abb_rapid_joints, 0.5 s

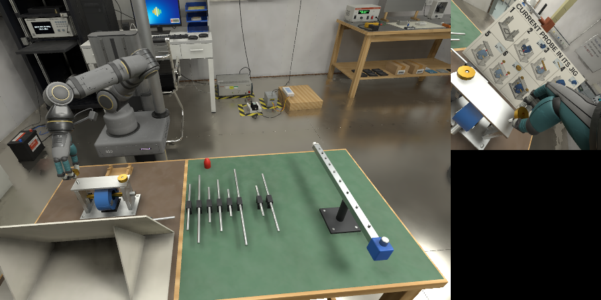R joints 110 -53 79 110 79 61 -50, 516 4 165, 0 0 -100, 100 0 0, 21, tips 12 22 105, 18 55 105, 3 56 106. Torso joints 485. Base. Camera 1095 401 637, -80 5 -60, 9 100 -2
MoveAbsJ [110.1,-52.9,78.8,109.5,79.4,60.7,-50.1], vmax, fine, tool0;
g_MoveTo 21.5;
Set_thumb [12.5,21.6,104.6];
Set_index [17.7,55.1,105.3];
Set_middle [3.5,56.3,105.7];
Set_torso [484.6];
Set_base [0.0,0.0,0.0];

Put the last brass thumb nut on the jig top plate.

MoveAbsJ [110.3,-53.0,79.5,110.1,80.1,60.1,-50.8], vmax, fine, tool0;
g_MoveTo 6.3;
Set_thumb [12.7,29.8,102.7];
Set_index [17.3,49.7,104.1];
Set_middle [3.5,52.6,104.0];
Set_base [0.0,-0.1,0.0];
